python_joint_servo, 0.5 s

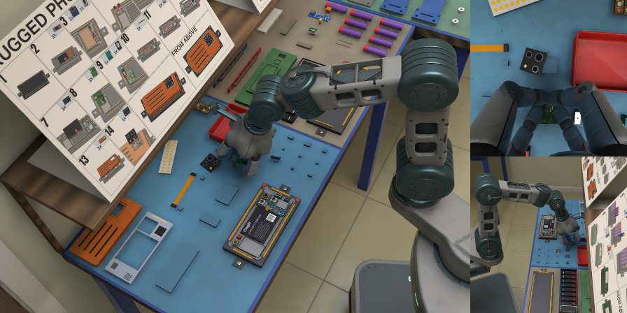R joints 44 -39 2 115 7 43 145, 580 -180 32, 32 -12 -94, -87 -43 -25, 15, tips 0 -12 154, 11 0 153, 0 21 158, -24 0 158. Torso joints 428. Base. Camera 434 551 1061, 12 -58 -81, -99 -10 -8
arm.servo_j([0.763, -0.684, 0.042, 2.009, 0.129, 0.745, 2.533])
arm.gripper.move(0.015)
arm.move_thumb(0.000, -0.012, 0.154)
arm.move_index(0.011, 0.000, 0.153)
arm.move_middle(0.000, 0.021, 0.158)
arm.move_ring(-0.024, 0.000, 0.158)
torso.move(0.428)
base.move(0.000, 0.000, 0.000)

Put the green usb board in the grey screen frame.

arm.servo_j([0.751, -0.671, 0.008, 1.957, 0.140, 0.830, 2.515])
arm.gripper.move(0.000)
arm.move_index(0.009, 0.000, 0.152)
arm.move_middle(0.000, 0.009, 0.152)
arm.move_ring(-0.010, 0.000, 0.152)
